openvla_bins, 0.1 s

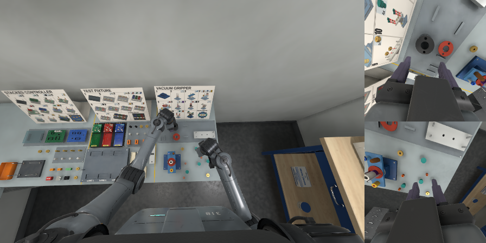R 126 186 771, -1 31 95, 89 -43 15, 35. L -90 31 902, 0 31 95, 29 91 -30, 73. Base. Camera 981, 0 -31 -95

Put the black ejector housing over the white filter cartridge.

137 125 132 129 134 142 94 134 126 136 128 131 138 199 128 128 128
